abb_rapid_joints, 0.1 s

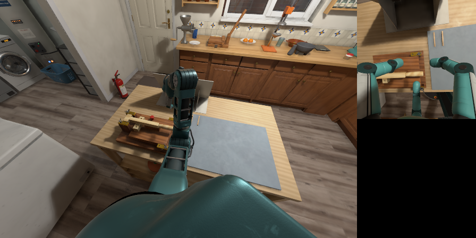R joints 53 49 114 32 -109 154, 436 -378 284, 24 -26 -93, -96 8 -27, 64, tips 0 -40 147, 35 20 147, -35 20 147. Torso joints 664. Base. Head -45 50. Camera 84 -55 694, 45 -45 -77, -71 -71 0
MoveAbsJ [53.4,48.8,114.5,31.7,-108.8,153.8], vmax, fine, tool0;
g_MoveTo 64.4;
Set_thumb [0.0,-40.4,147.3];
Set_index [35.0,20.2,147.0];
Set_middle [-35.2,20.3,147.1];
Set_torso [664.0];
Set_base [0.0,0.0,0.0];
Set_head [-45.0,50.1];

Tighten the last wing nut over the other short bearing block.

Stop;
